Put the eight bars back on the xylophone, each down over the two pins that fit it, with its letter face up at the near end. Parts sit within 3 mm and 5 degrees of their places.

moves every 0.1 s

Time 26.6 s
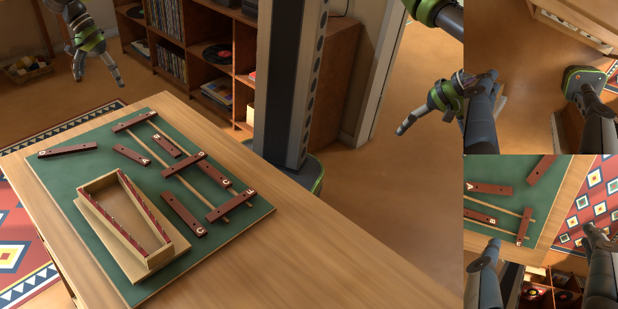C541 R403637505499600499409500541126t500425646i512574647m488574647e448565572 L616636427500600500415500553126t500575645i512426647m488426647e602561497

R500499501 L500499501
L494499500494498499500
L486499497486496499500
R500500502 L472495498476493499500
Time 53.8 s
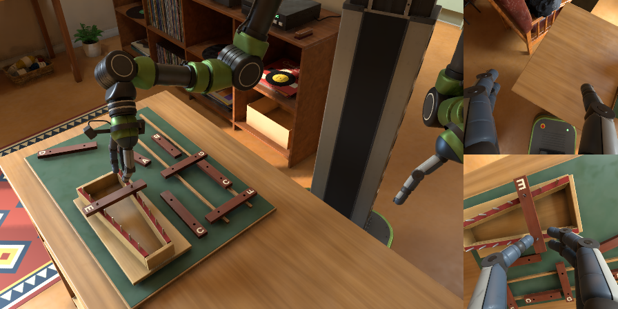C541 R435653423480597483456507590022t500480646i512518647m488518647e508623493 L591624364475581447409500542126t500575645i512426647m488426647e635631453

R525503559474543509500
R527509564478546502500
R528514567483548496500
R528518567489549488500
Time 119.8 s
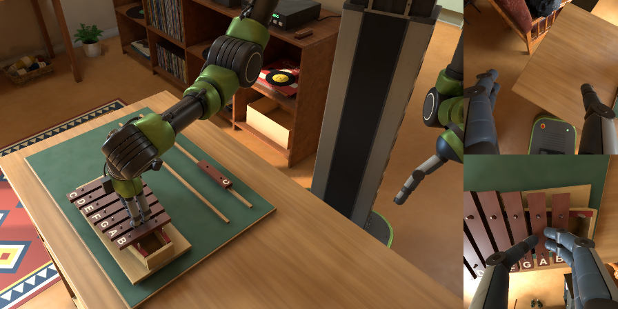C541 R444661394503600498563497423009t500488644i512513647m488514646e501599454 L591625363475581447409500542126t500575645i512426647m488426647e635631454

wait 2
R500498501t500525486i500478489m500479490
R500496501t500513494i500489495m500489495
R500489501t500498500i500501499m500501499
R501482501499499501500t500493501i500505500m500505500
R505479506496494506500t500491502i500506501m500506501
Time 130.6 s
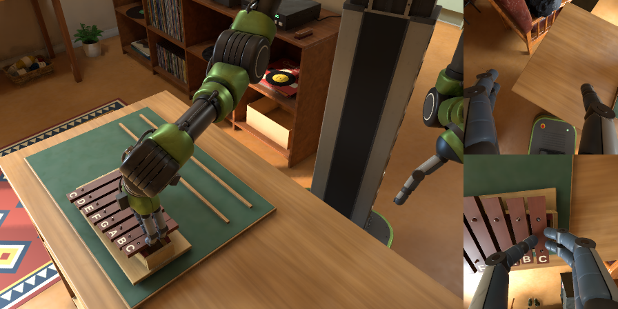C541 R455659381502600498563497423010t500487644i512514646m488514646e505591445 L591625363475581447409500542126t500575645i512426647m488426647e635631454

R501475501t500492502i500506501
R501481502t500497500i500503500m500502500
Ri500501500
hold
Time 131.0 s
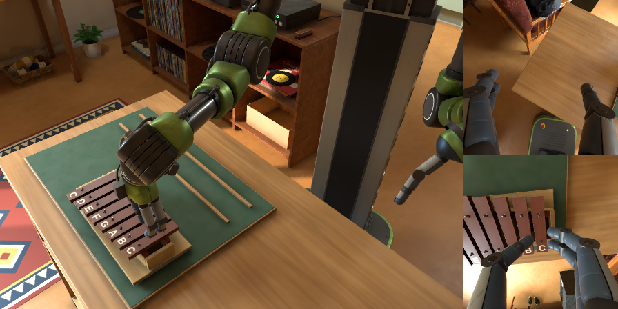C541 R455652381502600497563497423022t500480645i512519646m488518646e505592446 L591625363475581447409500542126t500575645i512426647m488426647e635631454

hold
hold
R503494504493503506500t500491500i500509500m500509500
R507489508487505512500t500482500i500517500m500518500
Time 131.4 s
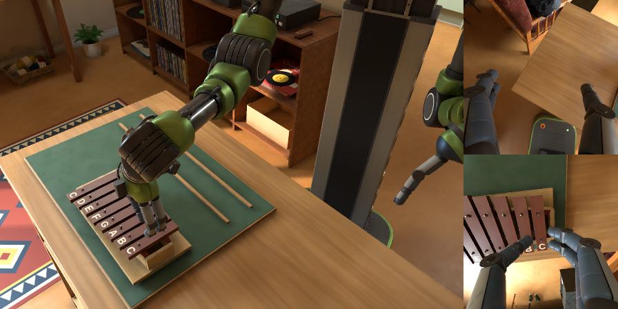C541 R455652381499600494562496422029t500476645i512522647m488522646e505594446 L591625363475581447409500542126t500575645i512426647m488426647e635631454

R512485516481506517500t500476500i500524500m500525500
R517483525477505518500t500473500i500527500m500527500
R521483533475503519500t500473500i500528500m500528500
R525480540475501517500
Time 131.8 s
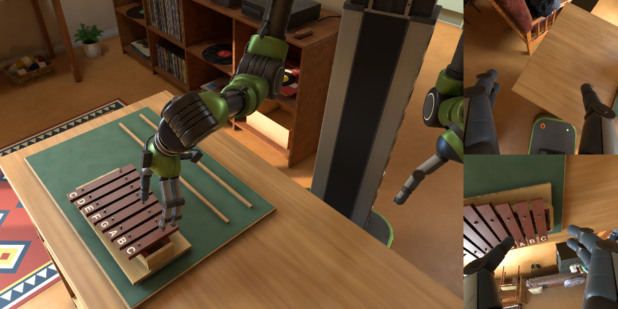C541 R460646388478593470560489421093t500444646i512554647m488554647e517614464 L591625363475581447409500542126t500575645i512426647m488426647e635631454

R529474548476498516500
R529470551480496513500
R527471548484495511500m500501500
R520478537489496507500
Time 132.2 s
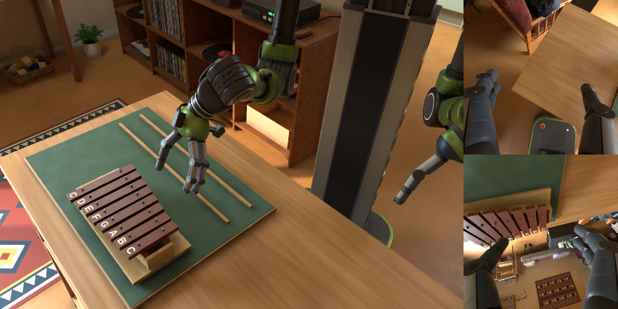C541 R469637403466579449565481427105t500438646i512560647m488561647e529627487 L591624364475581447409500542126t500575645i512426647m488426647e635631453

R512487521494497504500
hold
hold
hold
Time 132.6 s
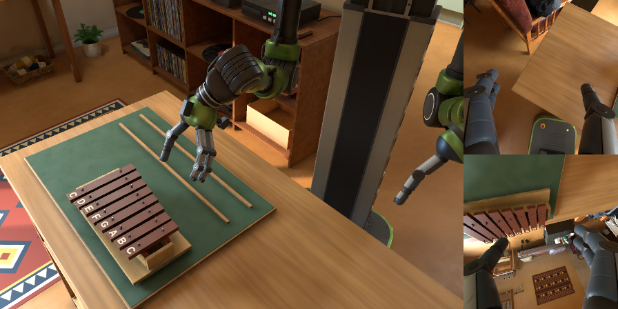C541 R471635406465577446567480428105t500438646i512560647m488561647e532629494 L591625363475581447409500542126t500575645i512426647m488426647e635631453

hold
R500499502
hold
hold
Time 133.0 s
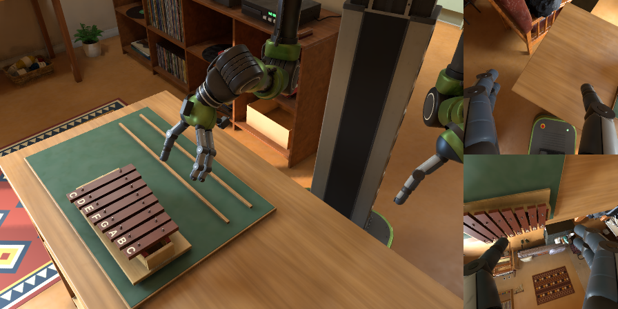C541 R471635407465577446567480428105t500438646i512560647m488561647e532629494 L591624364475581447409500542126t500575645i512426647m488426647e635631453

R500500501
hold
hold
hold
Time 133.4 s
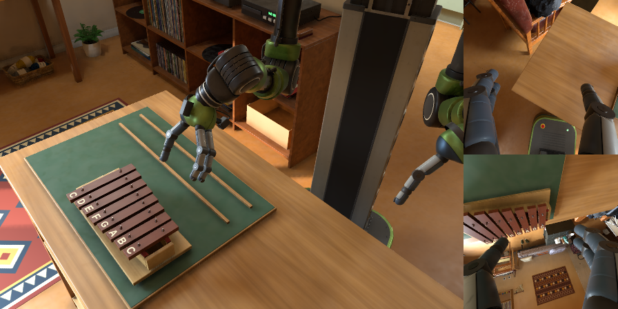C541 R471635406465577446567480428105t500438646i512560647m488561647e532629494 L591625363475581447409500542126t500575645i512426647m488426647e635631453

hold
hold
hold
hold
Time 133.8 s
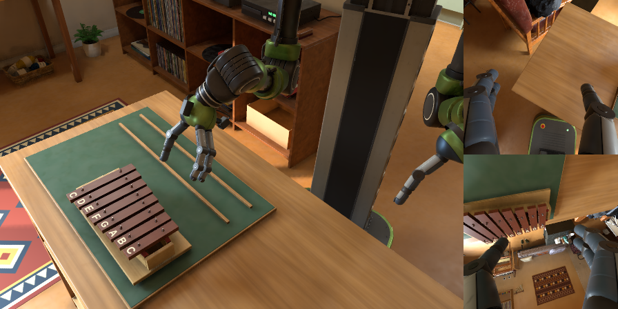C541 R471635407465577446567480428105t500438646i512560647m488561647e532629494 L591625363475581447409500542126t500575645i512426647m488426647e635631453

done
